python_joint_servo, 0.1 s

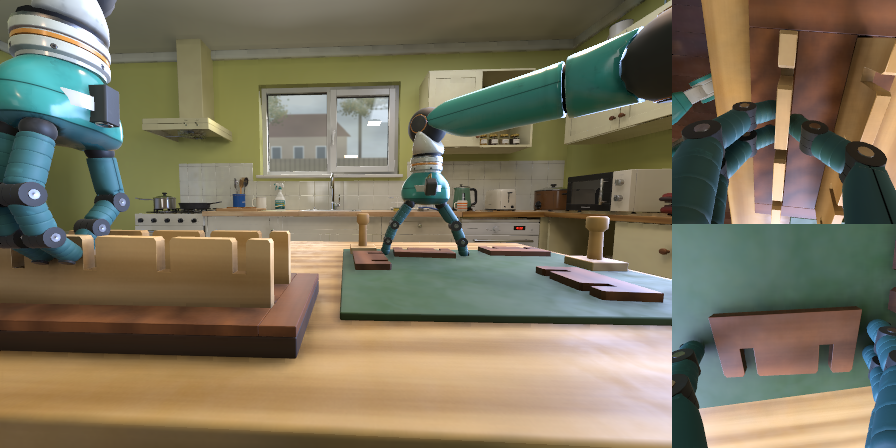R joints 109 76 -79 74 100 -87 -38, 600 -375 22, 0 1 -100, 49 87 1, 126, tips 0 -76 145, 12 74 147, -12 74 147. L joints 149 57 -114 105 -56 71 40, 469 106 75, -6 1 -100, 92 -38 -6, 3, tips 0 10 144, 12 -11 146, -12 -11 146. Torso joints 379. Base. Head -21 4. Camera 180 -32 109, 93 -35 -8, -35 -94 0
right.servo_j([1.900, 1.321, -1.384, 1.283, 1.741, -1.524, -0.668])
right.gripper.move(0.126)
right.move_thumb(0.000, -0.076, 0.145)
right.move_index(0.012, 0.074, 0.147)
right.move_middle(-0.012, 0.074, 0.147)
left.servo_j([2.598, 0.999, -1.994, 1.827, -0.985, 1.234, 0.702])
left.gripper.move(0.003)
left.move_thumb(0.000, 0.010, 0.144)
left.move_index(0.012, -0.011, 0.146)
left.move_middle(-0.012, -0.011, 0.146)
torso.move(0.379)
base.move(0.000, 0.000, 0.000)
head.move(-0.358, 0.076)

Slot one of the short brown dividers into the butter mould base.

right.servo_j([1.897, 1.321, -1.385, 1.283, 1.742, -1.521, -0.669])
right.move_index(0.012, 0.074, 0.146)
right.move_middle(-0.012, 0.074, 0.146)
left.servo_j([2.593, 1.003, -1.993, 1.829, -0.986, 1.229, 0.699])
left.gripper.move(0.000)
left.move_thumb(0.000, -0.019, 0.125)
left.move_index(0.012, 0.013, 0.133)
left.move_middle(-0.012, 0.013, 0.133)
